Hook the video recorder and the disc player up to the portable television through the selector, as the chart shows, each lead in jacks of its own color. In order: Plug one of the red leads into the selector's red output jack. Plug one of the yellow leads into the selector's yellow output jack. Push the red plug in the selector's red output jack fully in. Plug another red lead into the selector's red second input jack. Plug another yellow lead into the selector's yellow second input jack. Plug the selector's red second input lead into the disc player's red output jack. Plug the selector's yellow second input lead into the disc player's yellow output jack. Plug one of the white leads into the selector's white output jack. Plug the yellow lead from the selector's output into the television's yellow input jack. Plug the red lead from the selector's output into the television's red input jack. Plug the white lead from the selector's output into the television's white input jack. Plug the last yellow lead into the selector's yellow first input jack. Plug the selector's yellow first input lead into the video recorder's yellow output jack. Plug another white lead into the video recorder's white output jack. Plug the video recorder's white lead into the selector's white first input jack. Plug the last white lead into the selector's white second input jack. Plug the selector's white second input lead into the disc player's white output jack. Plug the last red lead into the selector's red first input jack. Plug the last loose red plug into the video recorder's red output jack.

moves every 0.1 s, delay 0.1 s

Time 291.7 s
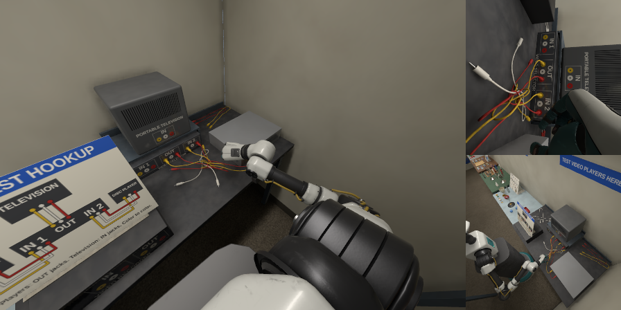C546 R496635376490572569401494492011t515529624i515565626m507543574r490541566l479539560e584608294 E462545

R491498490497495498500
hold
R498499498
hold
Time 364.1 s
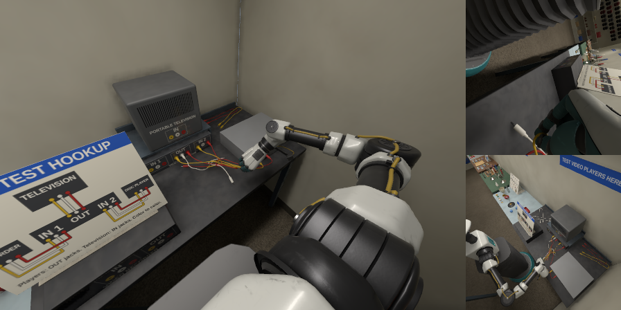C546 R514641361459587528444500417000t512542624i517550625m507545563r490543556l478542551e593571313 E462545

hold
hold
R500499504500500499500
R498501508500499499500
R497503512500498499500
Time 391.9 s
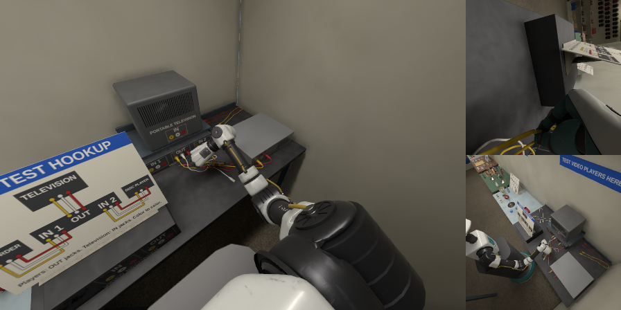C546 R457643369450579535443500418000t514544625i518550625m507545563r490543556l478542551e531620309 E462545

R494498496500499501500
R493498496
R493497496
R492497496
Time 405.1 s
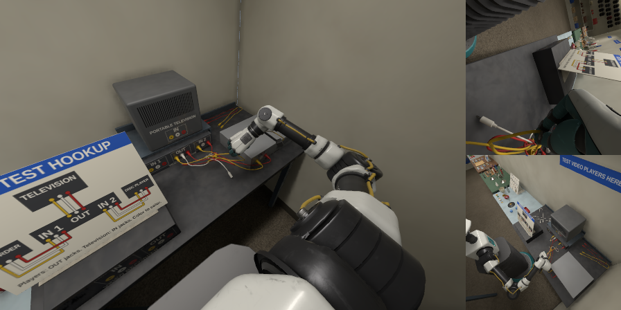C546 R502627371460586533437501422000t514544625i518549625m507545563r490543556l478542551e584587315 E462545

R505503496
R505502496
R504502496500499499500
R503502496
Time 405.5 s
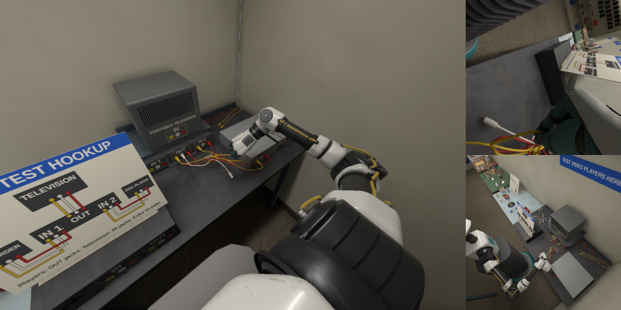C546 R503628370460586533438500422000t513544625i518549625m507545563r490543556l478542551e586585314 E462545

R503503496
R504502496
R504502496
R504502496500499500500
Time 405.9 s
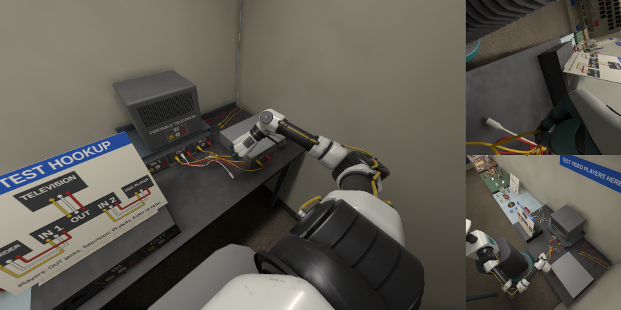C546 R504630369460586532438501422000t513544625i518549625m507545563r490543556l478542551e586585314 E462545

R505502495
R505502496
R504502496
R504503496500499500500
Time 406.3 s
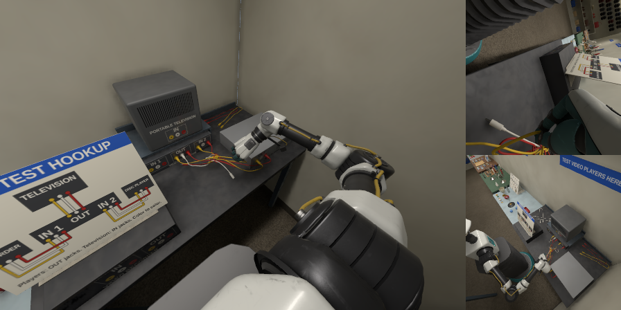C546 R506632368460586532439501421000t513544625i518549625m507545563r490543556l478542551e588583313 E462545

R504503496
R504502496499499499500
R504502495
R503502495
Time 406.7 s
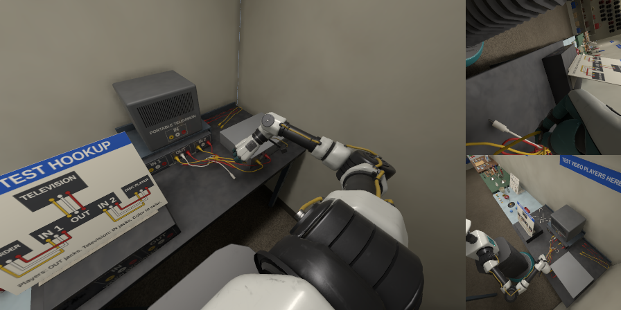C546 R507634368460586531440500420000t513544625i518549625m507545563r490543556l478542551e588583313 E462545

R503503496
R503503496500499500500
R503503497
R502503497
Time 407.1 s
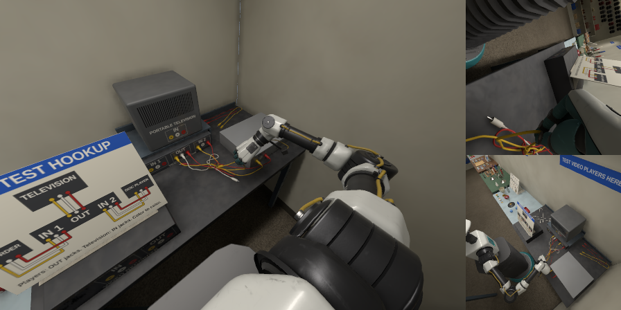C546 R508636367460586530440500420000t513544625i518549625m507545563r490543556l478542551e589583313 E462545

R502504498
R502505498500499500500
R502505498
R502504497500499499500
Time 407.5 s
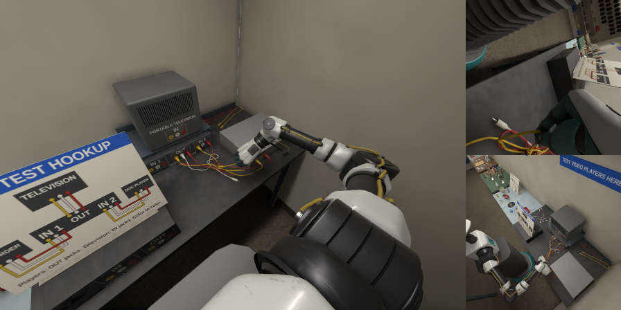C546 R509638366460586530441500419000t513544625i518549625m507545563r490543556l478542551e589582312 E462545

R502504497
R502504497
R502504497
R502504497500499500500
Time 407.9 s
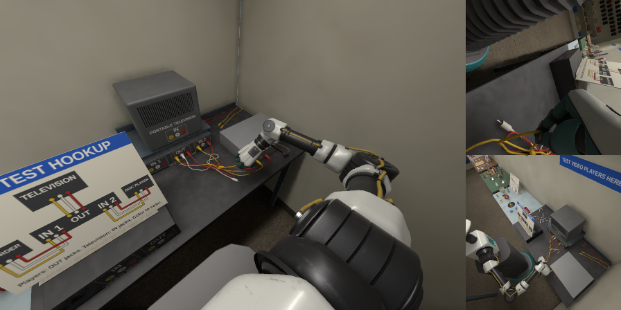C546 R510641365460587529442501419000t513544625i518549625m507545563r490543556l478542551e589583312 E462545

R502504497
R502504497
R502504497
R502504498500499499500
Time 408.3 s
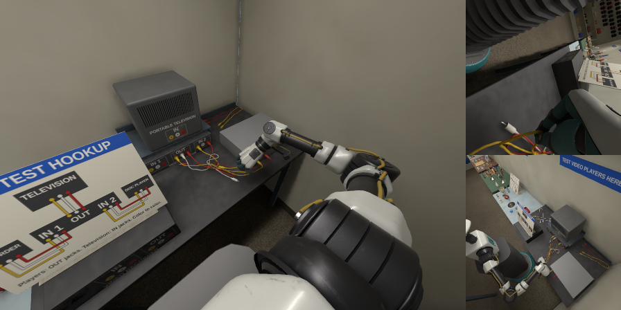C546 R511643364460587529442500418000t513544625i518549625m507545563r490543556l478542551e590583311 E462545

R501503498
hold
hold
hold
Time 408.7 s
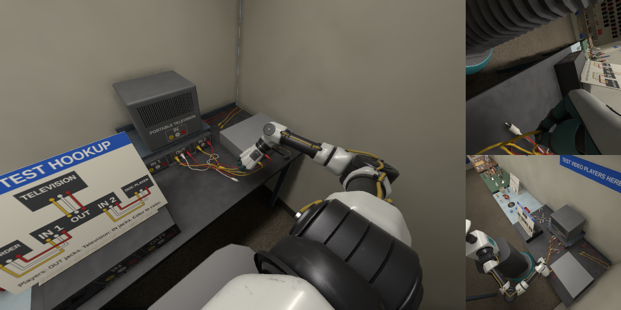C546 R512644364460587529443501418000t513544625i518549625m507545563r490543556l478542551e590584311 E462545

R501502498
R502506498
R503510498500500501500
R503512497
R503513497
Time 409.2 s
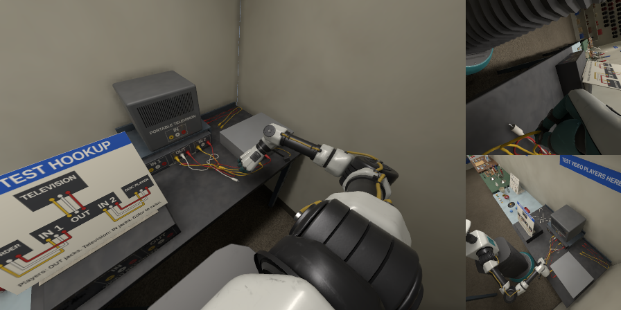C546 R513647364460587529443501418000t513544625i518549625m507545563r490543556l478542551e589586310 E462545

R503514497
R503515498
R503516498501500500500
R502514497
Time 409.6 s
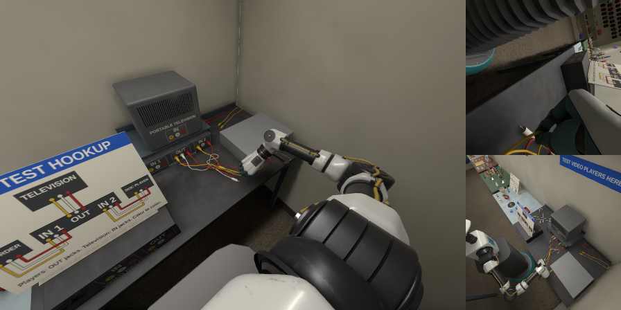C546 R514653363459587528443500418000t513544625i518549625m507545563r490543556l478542551e589590308 E462545

R502512497501499501500
R501508498
R501506499500500500500
R500502499
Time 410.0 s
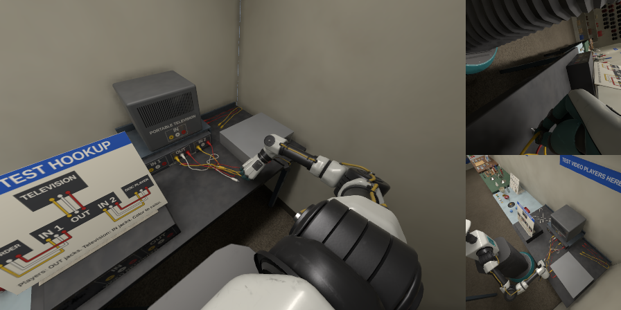C546 R515658362458586529444500417000t513544625i518549625m507545563r490543556l478542551e588594306 E462545

hold
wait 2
Rt504519493i502483492
Rt503511496i501490496m500500502r500499502l500499501
Rt503496499i499504499m500500505r500499504l501498505
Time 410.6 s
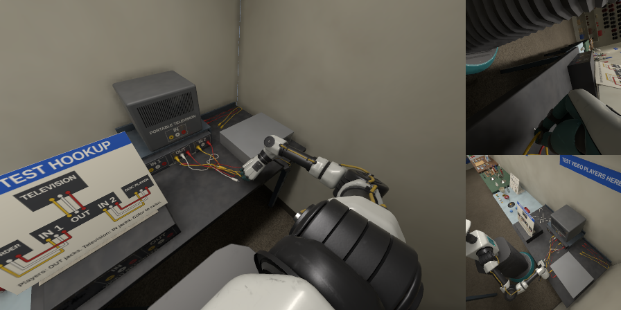C546 R515659362458586529444500417000t513544625i518549625m507545563r490543556l478542551e587594306 E462545

Rt502486500i498514501m500497509r500497507l501497506
Rt503485500i498516501m500498508r500498507l501498506
Ri498511501m500500503r500499505
Rt500495500m500500502r500500502
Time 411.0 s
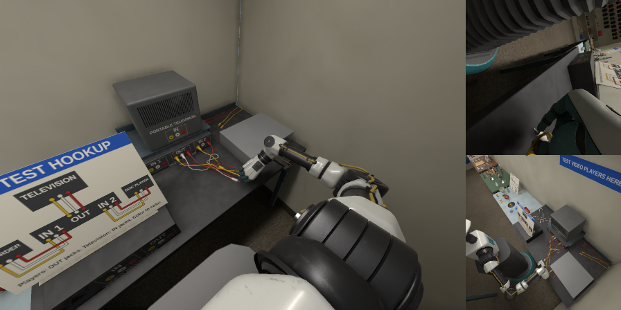C546 R515659362458586529444500417007t515531625i516563626m507542572r490540564l479539558e587594306 E462545

Rt500499500m500501502r500500502l500500501
Rr500500501l500500501
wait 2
R498493500
R497486501
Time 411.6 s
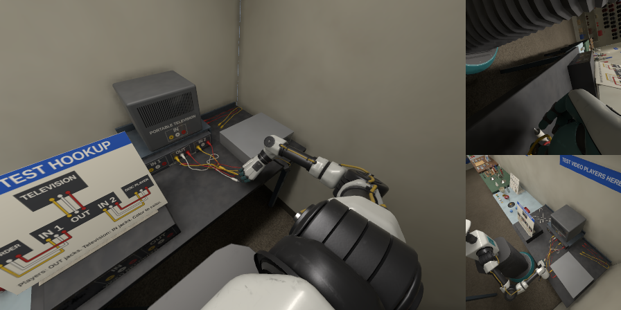C546 R515659362458586529443500417011t515529625i515565626m507544574r490540566l479539559e587594306 E462545

R496479501
R495476502
R488478506
R481482511501499501500
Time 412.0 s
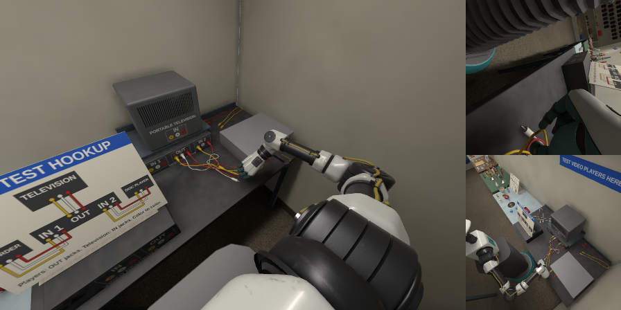C546 R514652363458586529444501417011t515529625i515565626m507544574r490540566l479539559e589589308 E462545

R476489514501498502500
R475493516501498502500
R473496516501498502500
R473496516
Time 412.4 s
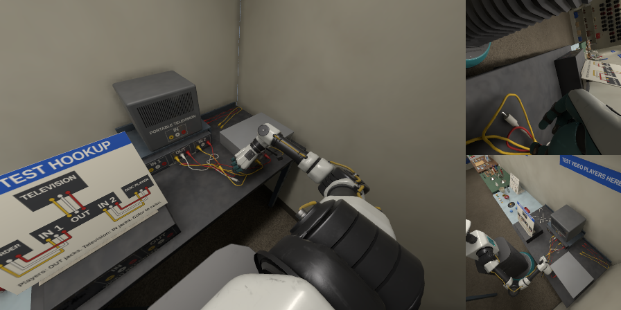C546 R505648369456585529446500416011t515529625i515565626m507544574r490540566l479539559e580598310 E462545

R475496514501499501500
R479496512501499501500
R485497509501499501500
R490497506
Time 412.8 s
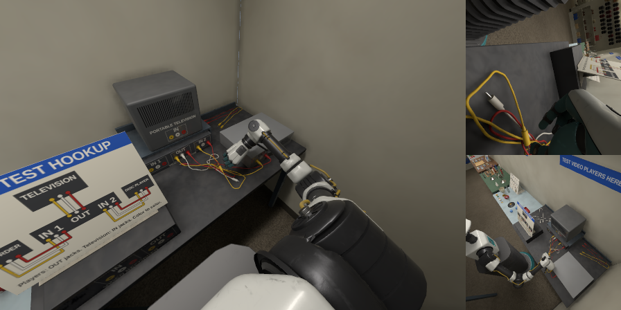C546 R496647375454584529447500415011t515529625i515565626m507544574r490540566l479539559e566607313 E462545

R494497503501499500500
hold
hold
hold
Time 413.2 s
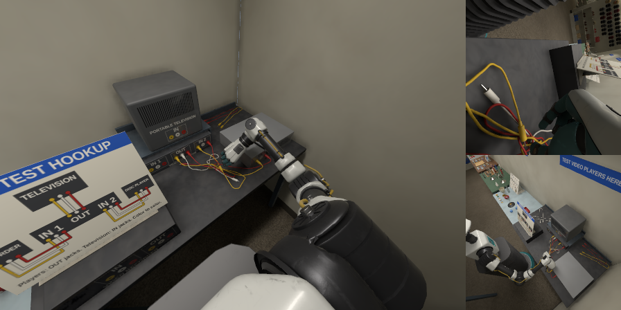C546 R494647376453583529448500415011t515529625i515565626m507544574r490540566l479539559e561608315 E462545

hold
hold
R501499499
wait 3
R499499498501503501500
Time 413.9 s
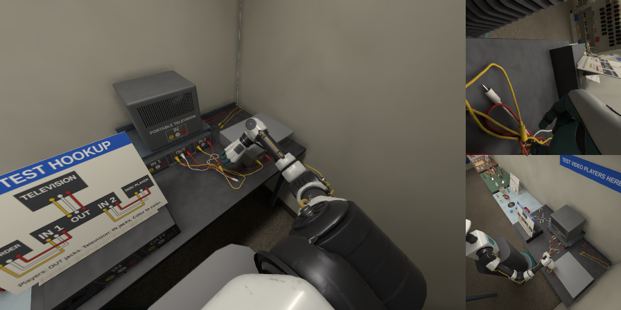C546 R494647376453583529448500415011t515529625i515565626m507544574r490540566l479539559e561608315 E462545

R497501498502506502500
R496503497504510503500
R495503497505512504500
R495505497505513505500
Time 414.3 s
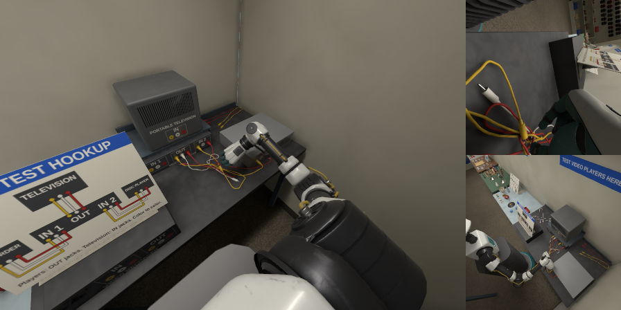C546 R493648376454581536440502420011t515529625i515565626m507544574r490540566l479539559e565608312 E462545

R494505497505514505500
R493506497506515505500
R492505497506515505500
R492505496506514506500
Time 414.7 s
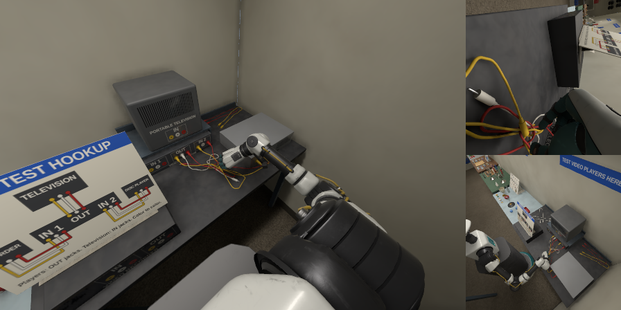C546 R491650376457575551425503434011t515529625i515565626m507544574r490540566l479539559e572609306 E462545

R492505496506514506500
R493504497506513505500
R494503497505511504500
R495502498503508503500
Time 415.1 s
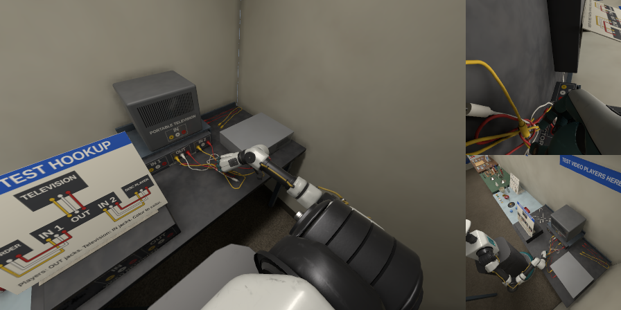C546 R488652376463568564414501449011t515529625i515565626m507544574r490540566l479539559e574614298 E462545

R496502498502506502500
hold
hold
hold
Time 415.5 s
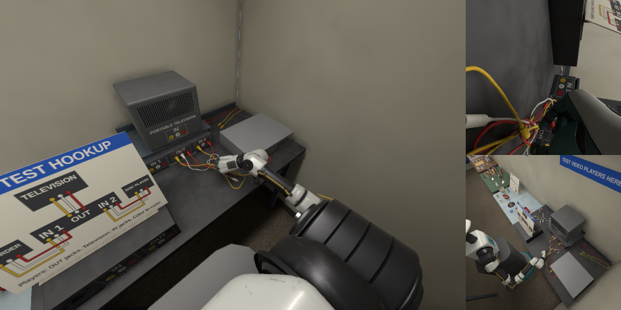C546 R487653376466565568411500455011t515529625i515565626m507544574r490540566l479539559e573617294 E462545

hold
hold
R499500499
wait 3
R499501499
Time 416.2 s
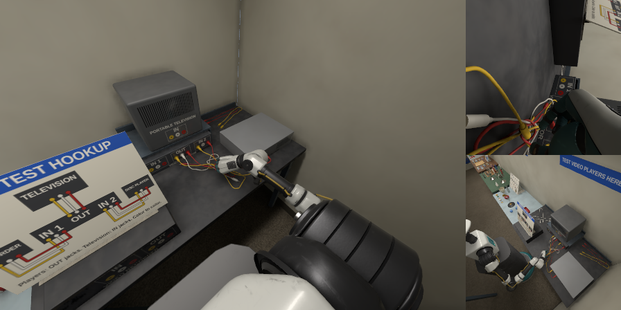C546 R487653376466565568411500455011t515529625i515565626m507544574r490540566l479539559e573617293 E462545

R499503499499499499500
R499506499498499499500
R499507500498498499500
R500509499498498499500
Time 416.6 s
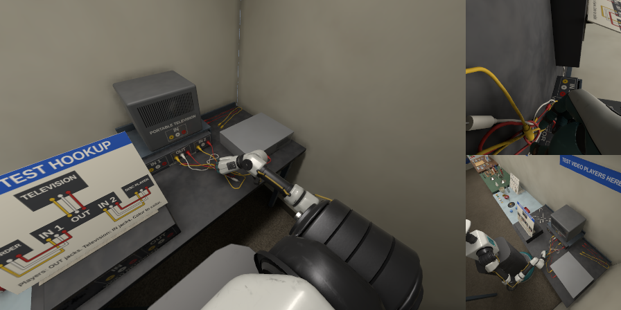C546 R487656376466567566411500454011t515529625i515565626m507544574r490540566l479539559e572618294 E462545

R500510499
R500508499
R499505500
hold
